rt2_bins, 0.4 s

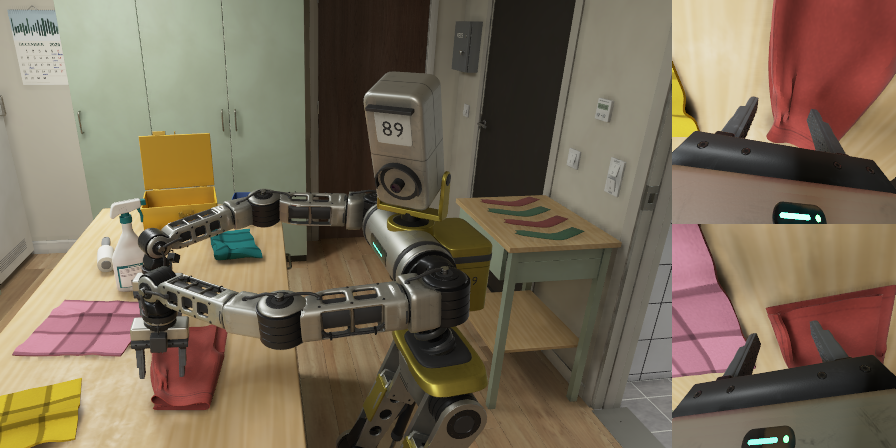R 611 -169 46, 3 0 -100, -99 14 -3, 70. L 591 32 43, 8 0 -100, -100 1 -8, 70. Base. Camera 415 982 746, -19 -91 -37, -98 20 1

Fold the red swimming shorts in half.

0 143 126 130 125 107 128 92 142 126 131 129 111 122 94 128 128 128
